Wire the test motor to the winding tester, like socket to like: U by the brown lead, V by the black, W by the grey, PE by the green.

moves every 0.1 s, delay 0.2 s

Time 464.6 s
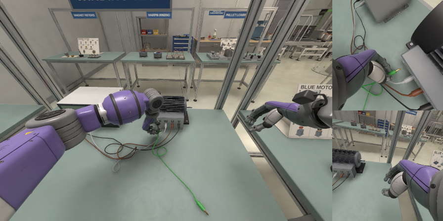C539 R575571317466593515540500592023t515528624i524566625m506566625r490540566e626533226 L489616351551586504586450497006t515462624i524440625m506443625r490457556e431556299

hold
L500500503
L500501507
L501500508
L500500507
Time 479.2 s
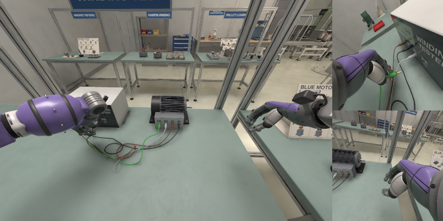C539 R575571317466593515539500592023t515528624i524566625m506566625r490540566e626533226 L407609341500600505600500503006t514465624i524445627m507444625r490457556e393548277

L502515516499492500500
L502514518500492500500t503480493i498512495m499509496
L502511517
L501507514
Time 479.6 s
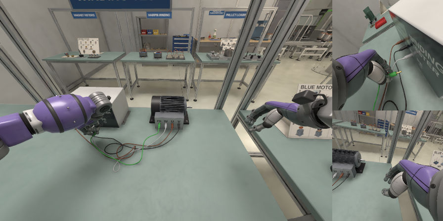C539 R575571317466593515540500592023t515528624i524566625m506566625r490540566e626533226 L407614346499600504599500513005t514465625i524445627m507444625r490457556e398550281

L500503508500500501500
hold
hold
hold
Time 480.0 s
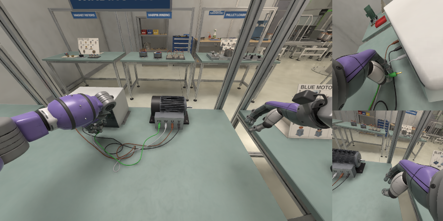C539 R575571317466593515539500592023t515528624i524566625m506566625r490540566e626533226 L408617351499600503599501515005t513465625i525446626m507444626r490457556e404552286

hold
L500499508500496500500
L501499515499493500500
L502499514
L501500509
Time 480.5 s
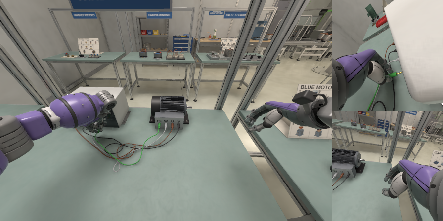C539 R575571317466593515540500592023t515528624i524566625m506566625r490540566e626533226 L408616353499600503598501519005t513465625i525446626m507444626r490457556e405552287

L500500507500500500500
L500499507
L501499506
L500500505
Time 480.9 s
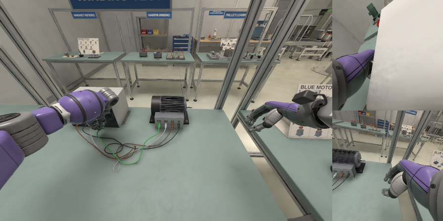C539 R575571317466593515540500592023t515528624i524566625m506566625r490540566e626533226 L408616357499600502598501521005t513465625i525446626m507444626r490457556e411553291

L500500504
L500499504
L500500505
L500500505
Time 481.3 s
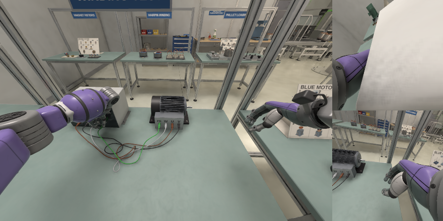C539 R575571317466593515539500592023t515528624i524566625m506566625r490540566e626533226 L408616360499600502598501521005t513465625i525446626m507444626r490457556e413553293

hold
hold
hold
L501500504t505478492i496511496m499511495
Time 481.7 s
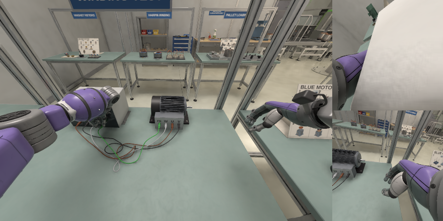C539 R575571317466593515539500592023t515528624i524566625m506566625r490540566e626533226 L408616361499600502598501521004t512464624i525447626m507444626r490457556e415553294

L502500507t506477491i496512495m499512494
L503500508t506477491
L503501507
L503500507t505480493i496511496m499510495
L503500508t505486496i497508497m499507497r500500501
